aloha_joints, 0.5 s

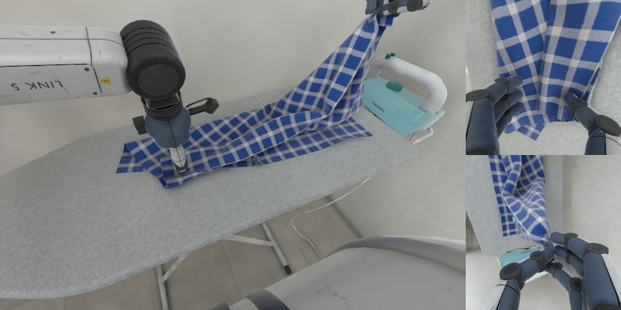R joints 150 77 85 102 -82 -104 26, 525 -464 1145, 37 0 -93, 93 0 37, 0, tips 0 6 141, 23 19 145, 0 23 147, -23 0 143. L joints 120 10 80 99 88 80 -91, 562 -38 910, 24 0 -97, -97 0 -24, 61, tips 0 40 145, 23 -39 147, 0 -39 146, -23 -39 146. Torso joints 128. Camera 216 -30 1263, 61 -26 -75, -38 -92 0
[2.097, 0.176, 1.390, 1.726, 1.540, 1.396, -1.587, 0.49, 0.000, 0.040, 0.145, 0.023, -0.039, 0.147, 0.000, -0.039, 0.146, -0.023, -0.039, 0.146, 2.617, 1.349, 1.475, 1.787, -1.432, -1.820, 0.451, 0.00, 0.000, 0.006, 0.141, 0.023, 0.019, 0.145, 0.000, 0.023, 0.147, -0.023, 0.000, 0.143, 0.128]

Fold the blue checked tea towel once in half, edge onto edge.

[2.102, 0.186, 1.388, 1.766, 1.536, 1.394, -1.557, 0.49, 0.000, 0.041, 0.145, 0.023, -0.039, 0.146, 0.000, -0.039, 0.146, -0.023, -0.039, 0.146, 2.618, 1.349, 1.476, 1.787, -1.432, -1.821, 0.452, 0.00, 0.000, 0.013, 0.137, 0.023, 0.019, 0.145, 0.000, 0.013, 0.144, -0.023, 0.000, 0.143, 0.128]
